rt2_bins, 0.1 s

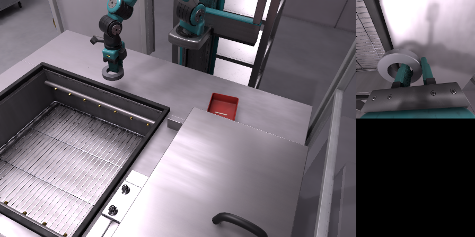R 638 -258 1096, 0 0 -100, -99 -11 0, 26. Camera 1456 379 1852, -64 -27 -72, -42 90 4

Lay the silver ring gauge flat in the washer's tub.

0 145 136 129 128 128 128 254
